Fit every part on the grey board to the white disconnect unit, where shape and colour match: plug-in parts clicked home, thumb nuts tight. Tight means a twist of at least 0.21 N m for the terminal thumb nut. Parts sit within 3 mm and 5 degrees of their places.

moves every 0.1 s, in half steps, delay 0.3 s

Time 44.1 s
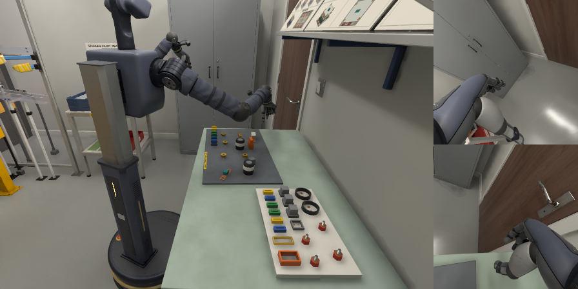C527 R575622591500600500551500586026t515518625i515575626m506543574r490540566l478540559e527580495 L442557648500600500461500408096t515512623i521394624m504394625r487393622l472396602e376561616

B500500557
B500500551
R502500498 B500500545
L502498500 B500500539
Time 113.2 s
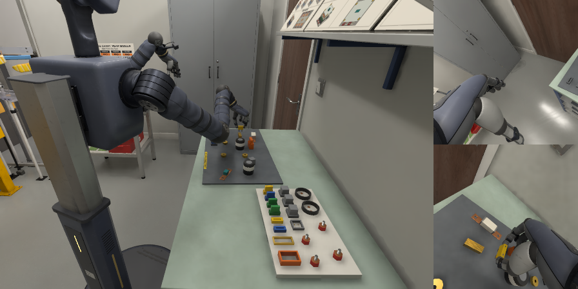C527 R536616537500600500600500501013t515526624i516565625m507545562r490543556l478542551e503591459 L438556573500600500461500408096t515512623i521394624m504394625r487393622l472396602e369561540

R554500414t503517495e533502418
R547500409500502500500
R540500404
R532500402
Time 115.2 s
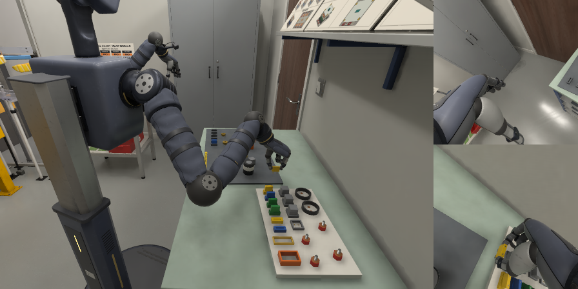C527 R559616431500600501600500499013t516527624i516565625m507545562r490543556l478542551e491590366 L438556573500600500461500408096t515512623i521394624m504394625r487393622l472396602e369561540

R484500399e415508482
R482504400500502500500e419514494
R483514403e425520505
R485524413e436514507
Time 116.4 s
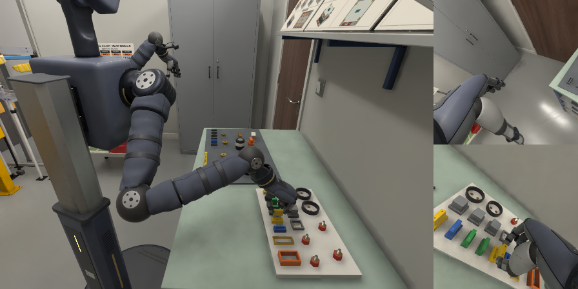C527 R550624383500600501600500498013t516526624i516565625m507545562r490543556l478542551e452592356 L438556573500600500461500408096t515512623i521394624m504394625r487393622l472396602e369561540

R502508500
R500512500
hold
hold
hold
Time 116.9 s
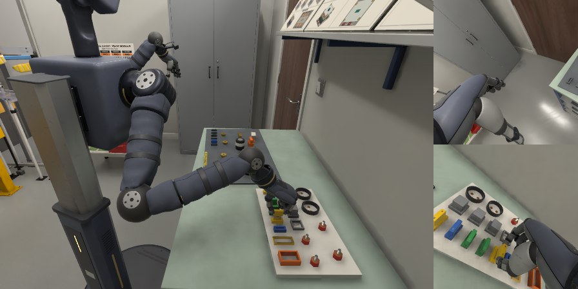C527 R551625383500600501600500498013t516526624i516565625m507545562r490543556l478542551e452593357 L438556573500600500461500408096t515512623i521394624m504394625r487393622l472396602e369561540

R500510500t502520495i503479493m500500501
R500520500t503530489i505469487r500500501
R500524500t504533487i506467485
R500524500t504534486i506466484
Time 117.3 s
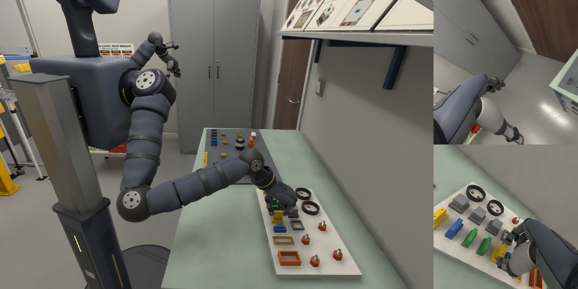C527 R551626383500600501600500498013t516527624i516565625m507545562r490543556l478542551e452593357 L438556573500600500461500408096t515512623i521394624m504394625r487393622l472396602e369561540

Rr500500499
hold
R500506500
R500498500
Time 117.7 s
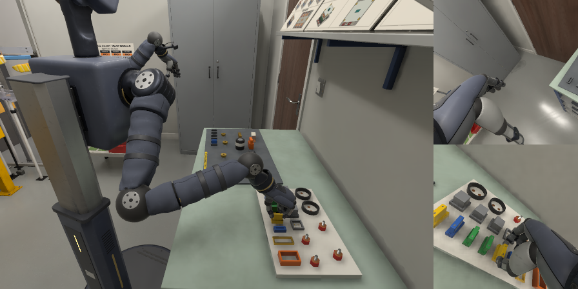C527 R550629383501600501600499498012t516527624i515564625m507545563r490543557l478542551e451594358 L438556573500600500461500408096t515512623i521394624m504394625r487393622l472396602e369561540

R502496500
R502494500
R500494500
hold
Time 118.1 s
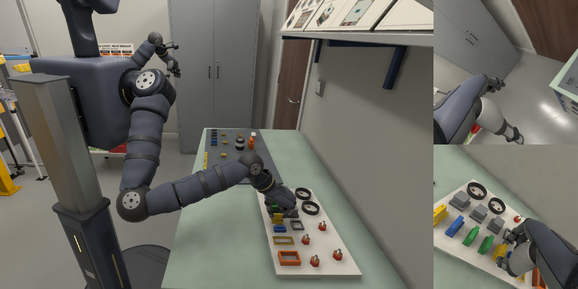C527 R550629383500600501600500498012t516527624i515564625m507545563r490543556l478541551e451594357 L438557573500600500461500408096t515512623i521394624m504394625r487393622l472396602e369561540

hold
R500496502t502518495i503482494
R500498502t500501500i500500501
Rt500499500i500501500
R500496500t500498500i500503500
R500486500t500497499i500503499
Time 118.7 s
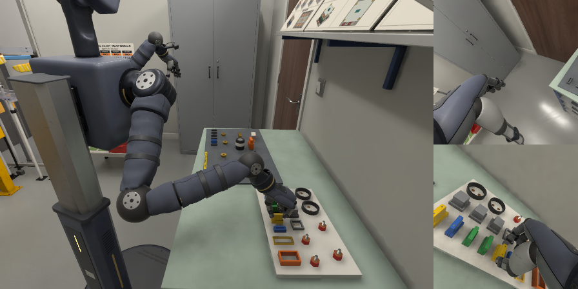C527 R551628383500600501600500498014t516526624i516565626m507545563r490543556l478541551e451594357 L438556573500600500461500408096t515512623i521394624m504394625r487393622l472396602e369561540

R500474500t500493499i500508499m500499503r500499502l500499501
R498470500t500494500m500499506r500497503l500498505
R498474498t500496500m500499507r500498506l500499504
R500486500t499500500m499500506r500499504l500499503
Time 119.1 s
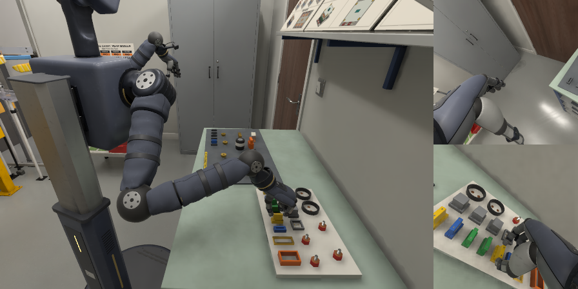C527 R551626383501600501600500498018t516523624i516568625m507545563r490543556l478541551e452594357 L438556573500600500461500408096t515512623i521394624m504394625r487393622l472396602e369561540

R500496500t499501500m499500505l501499504
Rr500501504l501499504
Rm500500502l501500504
Rr500500502 B500500499
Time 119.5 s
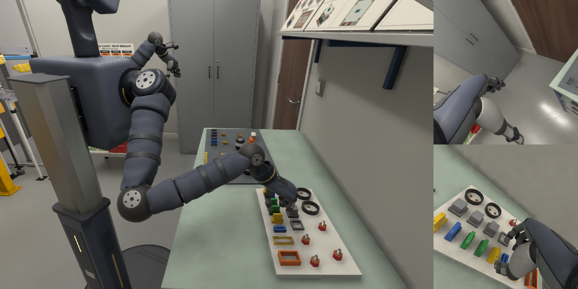C527 R551622383500600501600500498026t515518624i516575625m506543571r490540561l478540555e453592356 L438556573500600500461500408096t515512623i521394624m504394625r487393622l472396602e369561540

Rr500500502 B500500492
Rr500499501 B500500480
R500500498 B500500465
L504500497 B500500452
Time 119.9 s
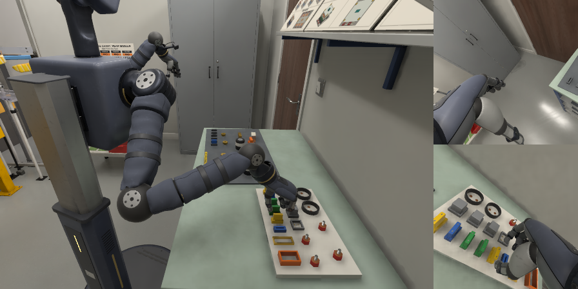C527 R550622383500600501600500498025t515519624i516575625m506543574r490541565l479539559e453592355 L439556573500600500461500408096t515512623i521394624m504394625r487393622l472396602e369561540

L505500497 B500500441
R499500496 B500500434
B500500430
B500500428
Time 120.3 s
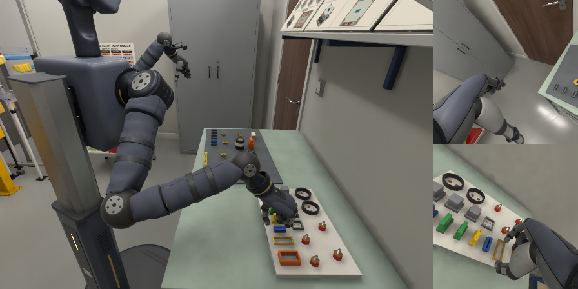C527 R544622365500600501599500486025t515519624i516575625m506543574r490540566l479539560e446592350 L456557567500600500450500413096t515512623i521394624m504394625r487393622l472396602e381561542

B500500429
B500500433
B500500441
B499500451
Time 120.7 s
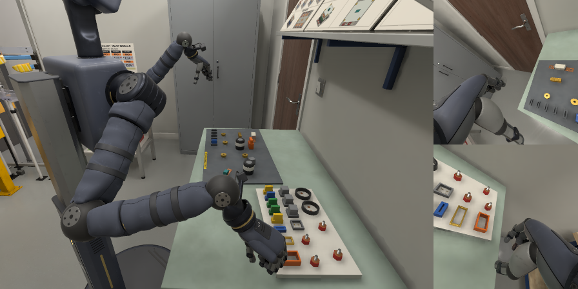C527 R528622334501600501594500465025t515519624i516575625m506543574r490540566l479539560e429592341 L485557550500600500433500426096t515512623i521394624m504394625r487393622l472396602e406561542

R500500502 B499500463
R500498502 B500500476
R501498504 L496500503
R503498505 L497500505
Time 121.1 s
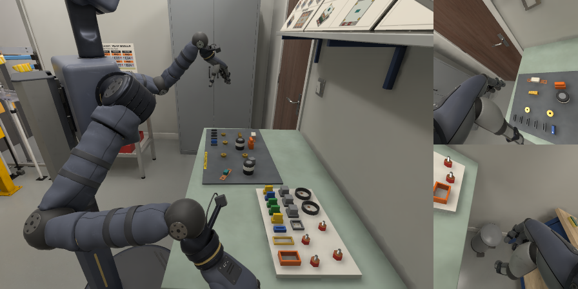C527 R510622312501600501587500450025t515519624i516575625m506543574r490540566l479539560e413592336 L506557533500600500421500438096t515512623i521394624m504394625r487393622l472396602e427561538

hold
hold
hold
hold
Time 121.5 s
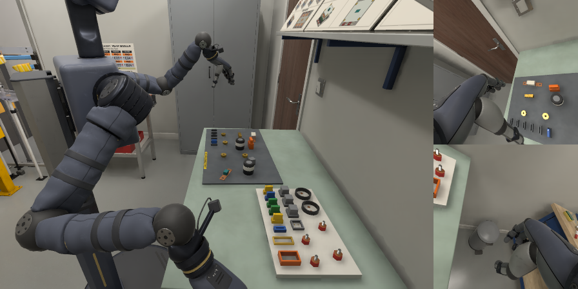C527 R508622310501600501585500447025t515519624i516575625m506543574r490540566l479539560e409592336 L508556530500600500420500440096t515512623i521394624m504394625r487393622l472396602e432561537

hold
R500500500
hold
L500500500
R502500502500498500500t500504500i499497500
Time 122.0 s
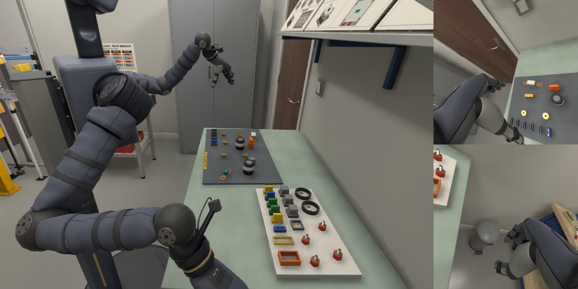C527 R508622310501600501585500448025t515519624i516575625m506543574r490540566l479539560e409592336 L508556530500600500420500440096t515512623i521394624m504394625r487393622l472396602e432561537

R513500512500492500500
R523498524500482500500i499497500
R536498538500474500500t500503500i500498500
R544498546500468500500t501513498i502487498m500500498r500500498l500500498
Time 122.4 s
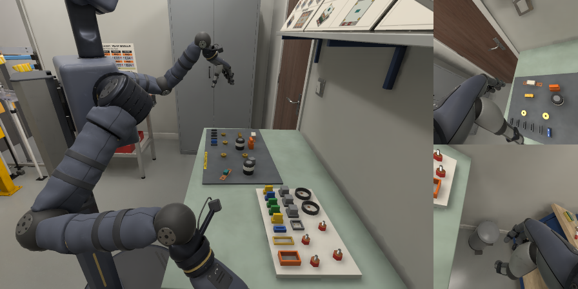C527 R508622310501600500585500448024t515519624i515574625m506543574r490540566l479539560e410592336 L508556530500600500420500440096t515512623i521394624m504394625r487393622l472396602e432561537

R549498550500464500500t501503500i501497500m500500501r500500501l500500499
R549498550500464500500t501512497i501488497m500500498r500500499l500500498
R549498550500464500500t500493501i499505501m500500501r500500501l500500501
R547496550500464500500t499493501i499505501
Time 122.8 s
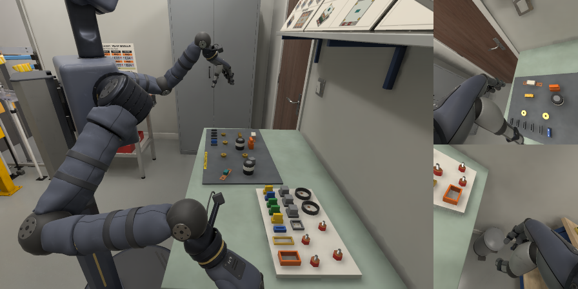C527 R515621318500600500594500465015t515526624i515569625m506543573r490540565l479539559e414591332 L508556530500600500420500440096t515512623i521394624m504394625r487393622l472396602e432561537

R547496550502464500500
R545498550502464500500
R543498551500464500500
R541498551500464500500
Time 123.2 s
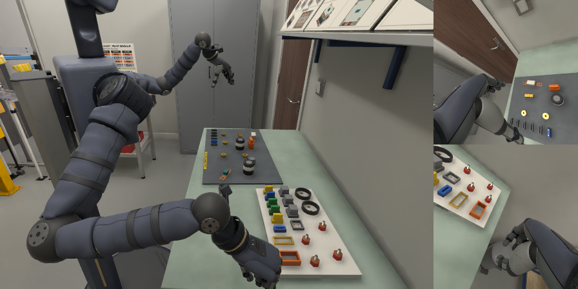C527 R526621329500600500600500492013t515527624i515567625m506543573r490540565l479539559e424589327 L508556530500600500420500440096t515512623i521394624m504394625r487393622l472396602e432561537

R539496551500466500500
R536496550500466500500
R534498550502464500500
R533498553502464498500
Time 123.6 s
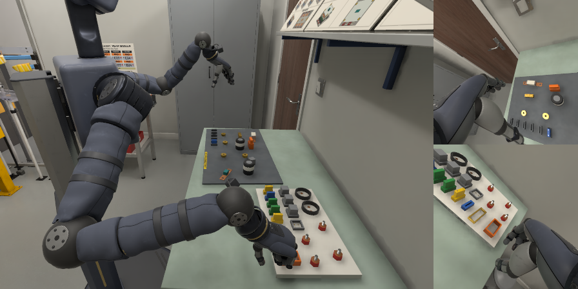C527 R536620340499600500598501520018t515523624i515570625m506543574r490540566l479539559e435586323 L508556530500600500420500440096t515512623i521394624m504394625r487393622l472396602e432561537

R529498553500464498500
R527496552500464500500
R525496552502464500500
R523498553502466500500
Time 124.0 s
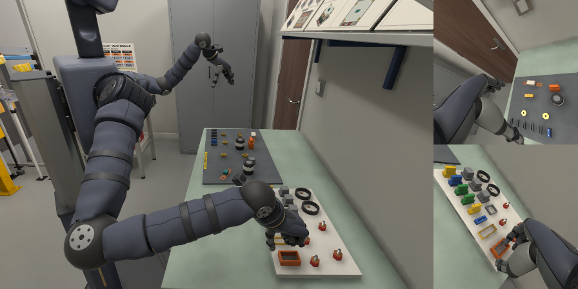C527 R543620351500600500589500545018t515523624i515570625m506543574r490540566l479539559e447584321 L508556530500600500420500440096t515512623i521394624m504394625r487393622l472396602e432561537

R519498553500466500500
R517496554500464500500
R513496555500464500500
R510498553500464500500
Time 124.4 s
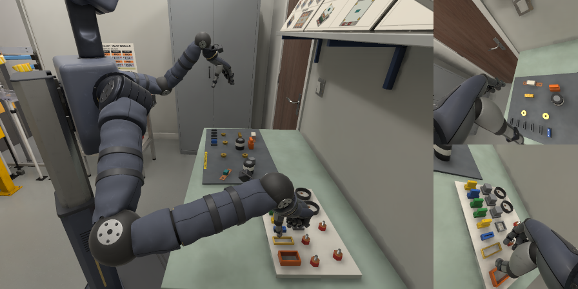C527 R549620363500600500574500568018t515523624i515570625m506543574r490540566l479539559e459581320 L508556530500600500420500440096t515512623i521394624m504394625r487393622l472396602e432561537

R507498554502464500500
R505496554502464500500e547476509
R501496555500466500500
R497496556500466500500
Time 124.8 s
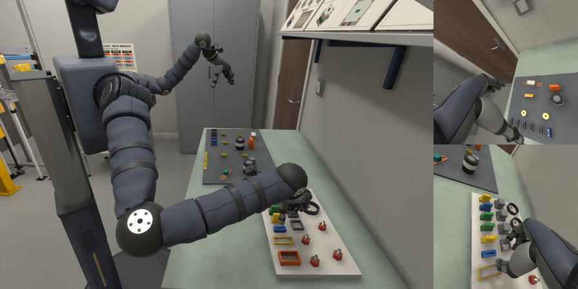C527 R552619375499600500552501585018t515523624i515570625m506543574r490540566l479539559e470576322 L508556530500600500420500440096t515512623i521394624m504394625r487393622l472396602e432561537

R492498555502464500500
R488498555502464500500
R485498558500466500500
R481496559500466500500
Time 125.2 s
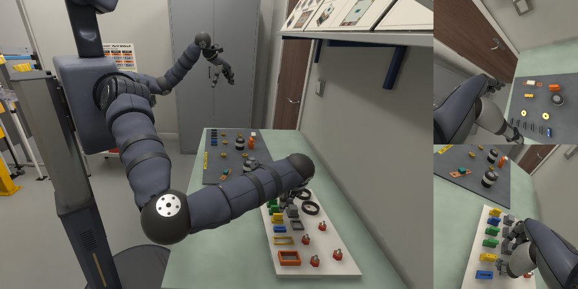C527 R552619387499600499527501596018t515523624i515570625m506543574r490540566l479539559e481571324 L508556530500600500420500440096t515512623i521394624m504394625r487393622l472396602e432561537

R477496558502464500500
R471498559502464500500
R465498560500464500500
R461498559500464500500
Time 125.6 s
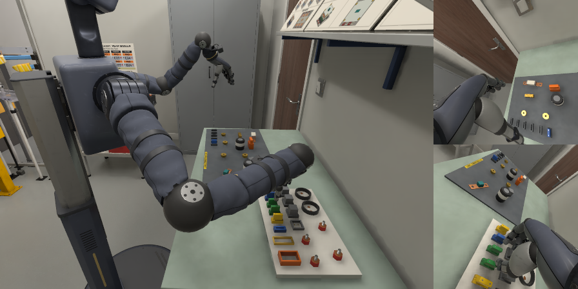C527 R549618400499600499500501600018t515523624i515570625m506543574r490540566l479539559e490569329 L508556530500600500420500440096t515512623i521394624m504394625r487393622l472396602e432561537

R457496560502464500500
R455496562502466502500
R453498562500466500500
R453498560500464500500
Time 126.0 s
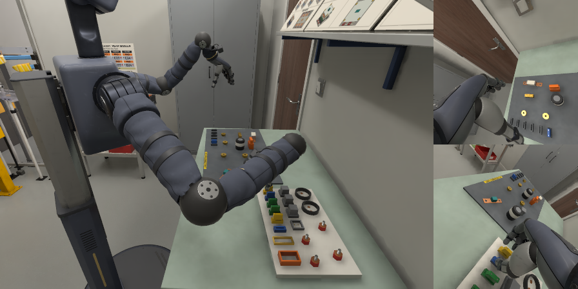C527 R541618414500600499469501595019t515523624i515570625m506543574r490540566l479539559e496576339 L508556530500600500420500440096t515512623i521394624m504394625r487393622l472396602e432561537

R455498560500464500500
R455498562500464500500
R453496562500464502500
R453496560500466502500
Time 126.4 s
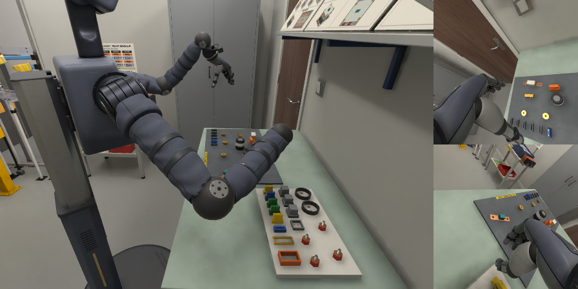C527 R532617426500600500448500585019t515523624i515570625m506543574r490540566l479539559e500580347 L508556530500600500420500440096t515512623i521394624m504394625r487393622l472396602e432561537

R453500560500466500500
R453508560500464500500
R456526558500466500500
R461544551500470500500
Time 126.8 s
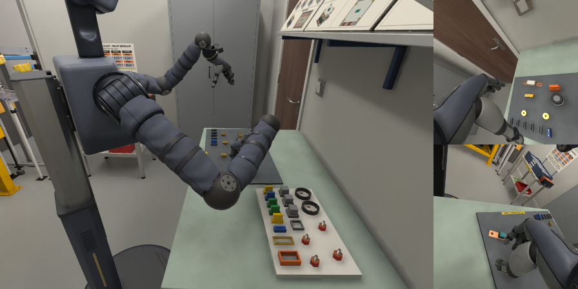C527 R522617440500600499427500568018t515523624i515570625m506543574r490540566l479539559e504585360 L508556530500600500420500440096t515512623i521394624m504394625r487393622l472396602e432561537

R474552532502482500500
R488546513502492500500
R496528503
hold
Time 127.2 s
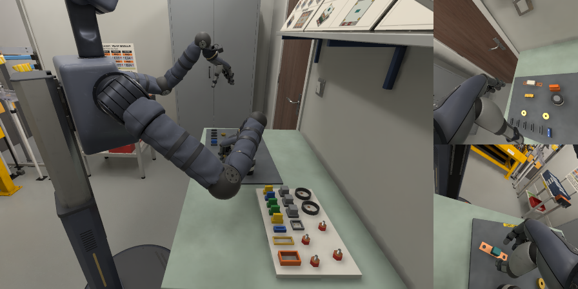C527 R512622452500600499412501547019t515523624i515570625m506543574r490540566l479539559e506590375 L508556531500600500420500440096t515512623i521394624m504394625r487393622l472396602e432561537

hold
hold
R500512498
R500524498
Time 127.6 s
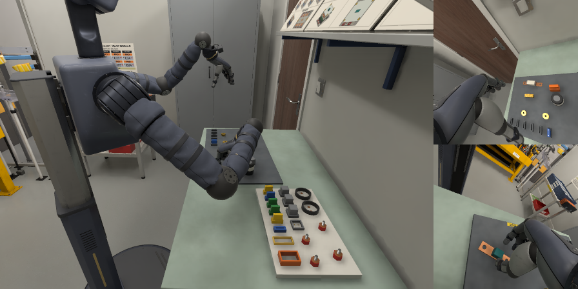C527 R511629454500600500410500544019t515523624i515570625m506543574r490540566l479539559e504592376 L508556530500600500420500440096t515512623i521394624m504394625r487393622l472396602e432561537

R500528498
R500522500
R500514500
hold
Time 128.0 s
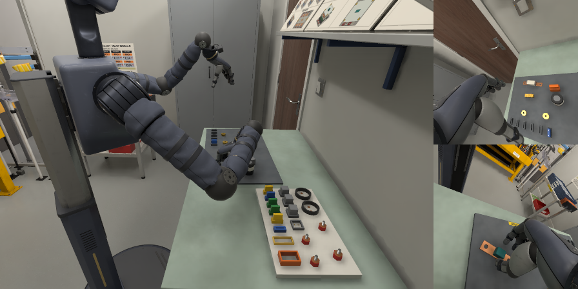C527 R510632454500600500410500544019t515523624i515570625m506543574r490540566l479539559e503593376 L508556530500600500420500440096t515512623i521394624m504394625r487393622l472396602e432561537

hold
hold
Rt500505500i500496500
hold
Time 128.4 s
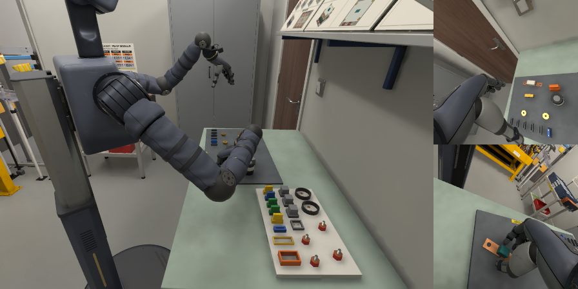C527 R511635454500600500410500544019t515523624i515570625m506543574r490540566l479539559e503594376 L508556530500600500420500440096t515512623i521394624m504394625r487393622l472396602e432561537

Ri500496500
Rt500504500i500496500
Ri500496500
Rt500504500i500496500
Rt500503500i500496500
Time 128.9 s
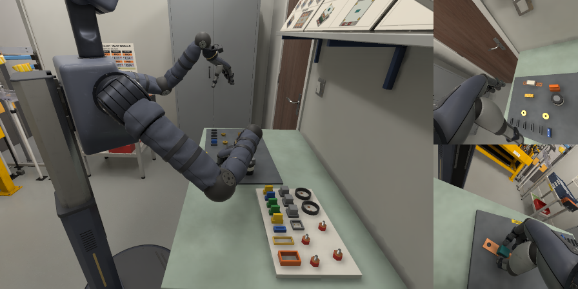C527 R511635454500600500410500544012t515528624i515566625m506543574r490540566l479539559e503594376 L508556530500600500420500440096t515512623i521394624m504394625r487393622l472396602e432561537

Rt500504500i500496500
Rt500499500i500497500
Rt501505498i501494498
Rt501512496i502488496m500500497r500500497l500500497
Rt502518494i503485494l501500497
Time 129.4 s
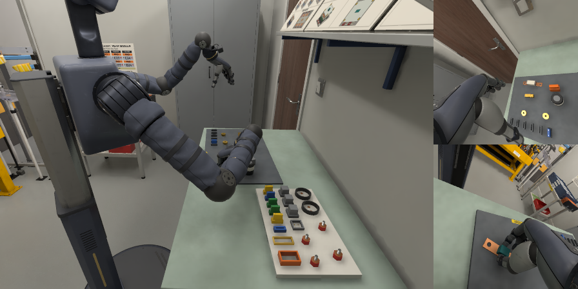C527 R511635454500600500410500544006t515531625i515562626m506543574r490540566l479539559e503594376 L508556530500600500420500440096t515512623i521394624m504394625r487393622l472396602e432561537

Rm500500497r500500497
Ri502485495m500500497r500500497l501501498
Rm500500497l501501498
Rm500500497r500500497l500500498
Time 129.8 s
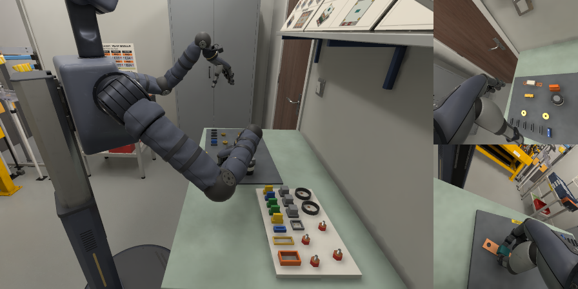C527 R511635454500600500410500544004t515532624i516560625m506543571r490540563l479539557e503594376 L508556530500600500420500440096t515512623i521394624m504394625r487393622l472396602e432561537

Ri503485494m500500497r500500497l500500498
hold
Rm500500497r500501497l500501498
hold
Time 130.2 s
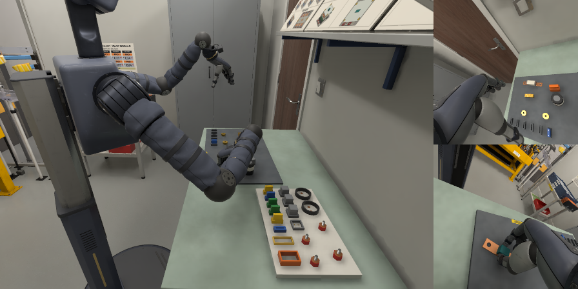C527 R511635454500600500410500544004t515532624i516560625m506544567r490540560l479540554e503594376 L508556530500600500420500440096t515512623i521394624m504394625r487393622l472396602e432561537

hold
Rm500501498r499501499l500501499
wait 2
R500478500r500502499
R500458500
R500452500
